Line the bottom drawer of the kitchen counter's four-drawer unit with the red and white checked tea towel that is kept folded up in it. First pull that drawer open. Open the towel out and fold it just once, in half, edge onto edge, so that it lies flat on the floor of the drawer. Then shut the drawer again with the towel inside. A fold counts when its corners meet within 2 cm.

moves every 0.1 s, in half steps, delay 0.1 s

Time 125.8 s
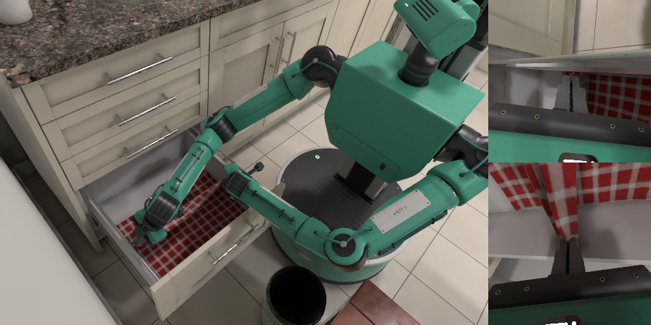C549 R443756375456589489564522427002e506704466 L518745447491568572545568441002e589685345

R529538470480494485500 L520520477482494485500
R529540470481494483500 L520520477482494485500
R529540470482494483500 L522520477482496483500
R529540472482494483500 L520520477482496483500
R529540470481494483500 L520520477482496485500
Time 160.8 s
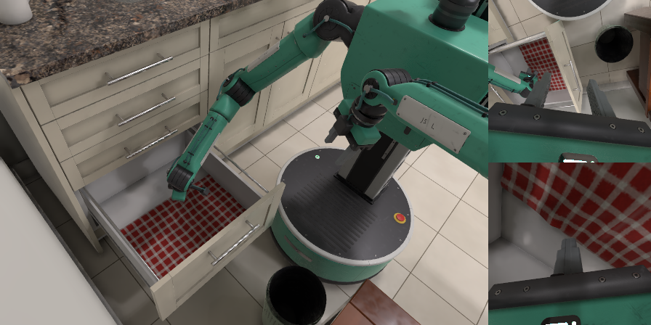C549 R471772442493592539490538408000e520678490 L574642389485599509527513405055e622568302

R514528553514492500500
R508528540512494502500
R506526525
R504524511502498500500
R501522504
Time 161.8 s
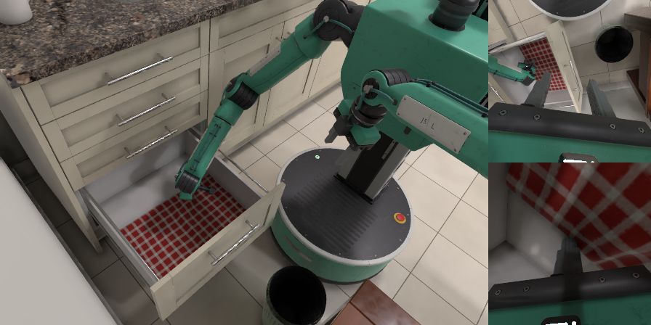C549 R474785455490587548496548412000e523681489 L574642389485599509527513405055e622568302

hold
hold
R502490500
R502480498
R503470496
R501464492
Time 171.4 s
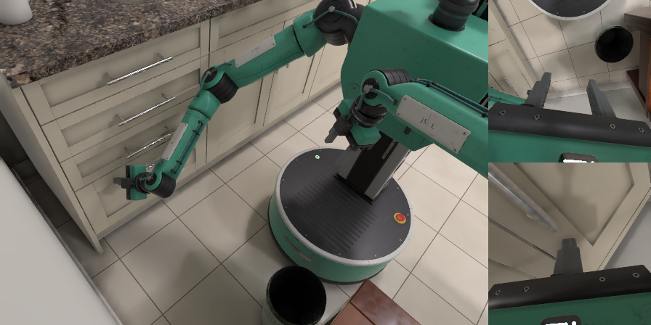C549 R419733422422549538508568427000e502662474 L574642389485599509527513405055e622568302

hold
hold
R500498502
R497498506
R495498507
R492496509
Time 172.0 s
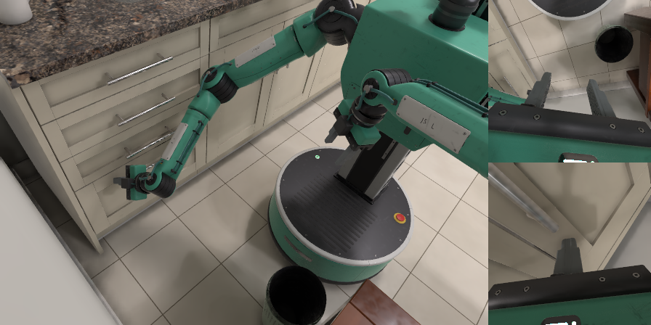C549 R419733423422549538508568427000e502662474 L574642389485599509527513405055e622568302

R492496509
R492496509
R494496509
R494496509
R490496511
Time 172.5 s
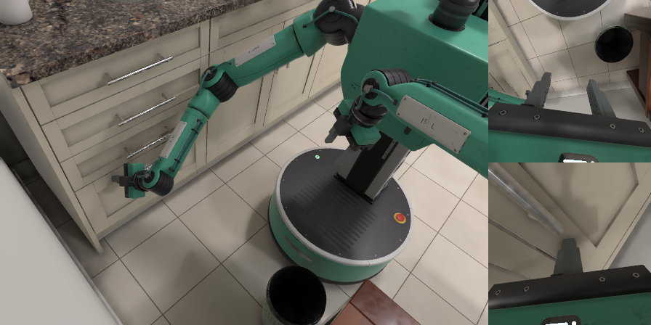C549 R417733424422549538508568427000e502662475 L574642389485599509527513405055e622568302

R488496512
R502498500500500500500
hold
hold
hold
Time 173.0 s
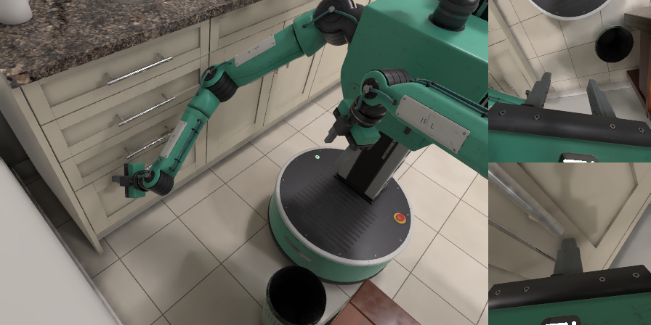C549 R417733424422550537509568427000e502662475 L574642389485599509527513405055e622568302

R500494502
hold
R502494498500502502514
R514488486
R527480474502502502531
R546478453
R556478440500500500531
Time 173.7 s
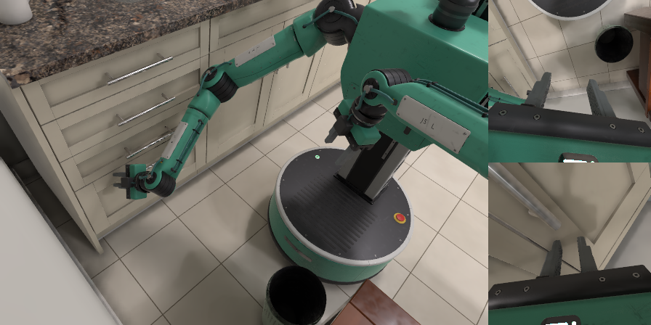C549 R420731422422549538508568427035e502662475 L574642389485599509527513405055e622568302

R561476435
R559474439500500500517e505506466
R546478451e503502470
R531484469
R519494485
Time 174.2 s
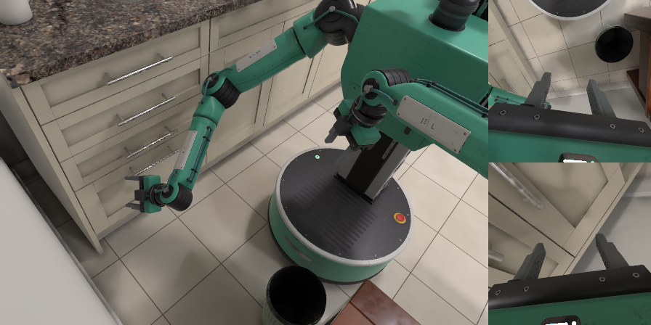C549 R434726407422549538508568427077e504664469 L574642389485599509527513405055e622568302

hold
hold
hold
hold
hold
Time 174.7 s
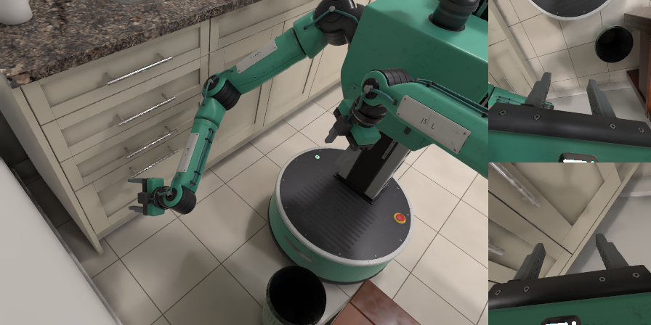C549 R436725405422549538508568427077e504665467 L574642389485599509527513405055e622568302

hold
hold
hold
hold
hold
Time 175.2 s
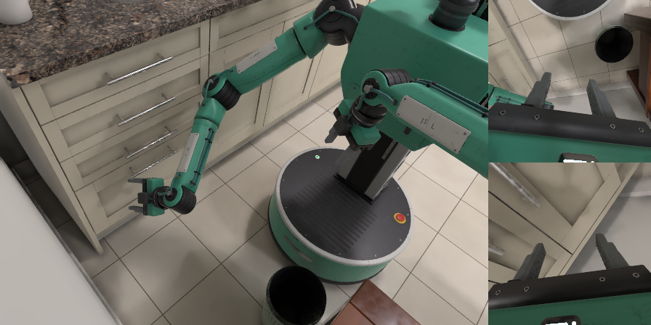C549 R436725405422550538508568427077e504665467 L574642389485599509527513405055e622568302

done
